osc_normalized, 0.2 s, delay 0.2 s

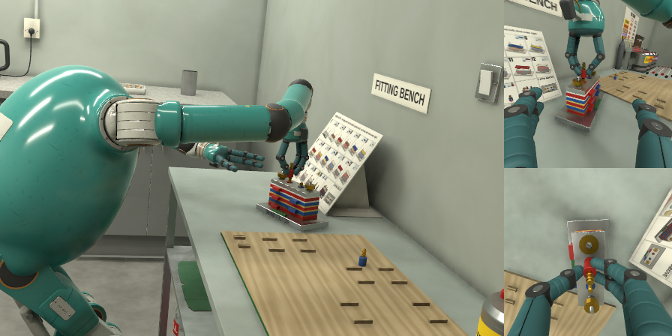R 628 -117 145, 0 0 -100, 100 8 0, 9, tips 0 -14 145, 12 12 146, -12 13 146. L 556 10 129, 42 -90 -9, -91 -42 0, 126, tips 0 75 145, 12 -74 147, -12 -74 147. Base. Camera -487 -1551 583, 55 80 -24, 84 -54 11

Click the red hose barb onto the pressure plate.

[0.000, 0.000, -0.011, 0.000, 0.000, 0.000, 1.00, 0.000, 0.016, -0.010, 0.000, -0.012, -0.006, 0.000, -0.013, -0.006, 0.000, 0.000, 0.000, 0.000, 0.000, 0.000, -1.00, 0.000, 0.000, 0.000, 0.000, 0.000, 0.000, 0.000, 0.000, 0.000, 0.000, 0.000, 0.000]
